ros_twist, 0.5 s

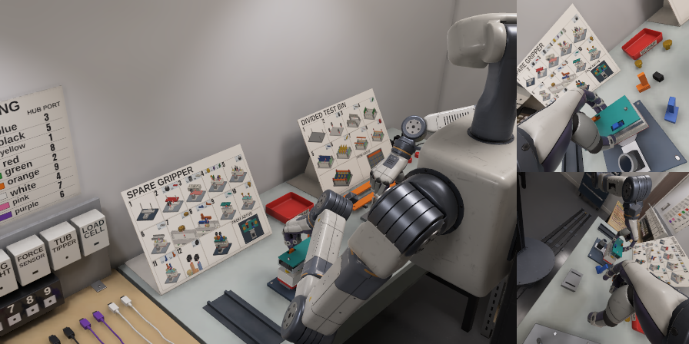R 415 -285 168, 0 0 -100, 9 100 0, 48, tips 15 4 124, 15 90 125, 6 44 74, -10 40 66, -21 39 60. L 481 6 109, 1 0 -100, -100 -1 -1, 51, tips 15 -13 124, 24 -79 125, 7 -80 125, -10 -43 56, -22 -42 51. Base. Camera -325 947 1059, 63 -60 -50, -69 -72 0

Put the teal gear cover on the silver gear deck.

right_twist: {linear: {x: 0.000, y: 0.000, z: 0.000}, angular: {x: 0.00, y: 0.00, z: 0.00}}
right_gripper: {position: 0.048}
right_thumb: {thumb_x: 0.000, thumb_y: 0.000, thumb_z: 0.000}
right_index: {index_x: 0.000, index_y: 0.000, index_z: 0.000}
right_middle: {middle_x: 0.000, middle_y: 0.000, middle_z: 0.000}
right_ring: {ring_x: 0.000, ring_y: 0.000, ring_z: 0.000}
right_little: {little_x: 0.000, little_y: 0.000, little_z: 0.000}
left_twist: {linear: {x: 0.002, y: -0.001, z: -0.008}, angular: {x: 0.00, y: 0.00, z: 0.00}}
left_gripper: {position: 0.036}
left_thumb: {thumb_x: 0.000, thumb_y: 0.000, thumb_z: 0.000}
left_index: {index_x: 0.000, index_y: 0.000, index_z: 0.000}
left_middle: {middle_x: 0.000, middle_y: 0.000, middle_z: 0.000}
left_ring: {ring_x: 0.000, ring_y: 0.000, ring_z: 0.000}
left_little: {little_x: 0.000, little_y: 0.000, little_z: 0.000}
cmd_vel: {linear: {x: 0.000, y: 0.000}, angular: {z: 0.000}}
